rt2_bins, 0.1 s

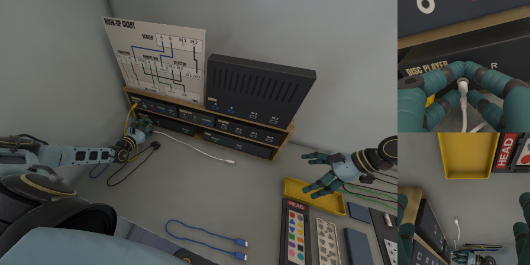R 515 -192 923, -4 50 -87, -100 -8 0, 112, tips 19 -66 131, 19 66 131, -19 66 131, -19 -66 131. L 521 506 856, 98 10 -15, 6 -97 -25, 0, tips 19 5 129, 19 -5 129, -19 -10 131, -19 10 131. Base. Head 26 49. Camera 121 35 1431, 59 29 -75, 43 -90 0

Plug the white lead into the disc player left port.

0 128 128 128 128 128 128 0 128 128 128 128 128 128 128 128 128 128 128 128 128 128 128 128 128 128 255 128 128 128 128 128 128 128 128 128 128 128 128 128 128 128 128 128
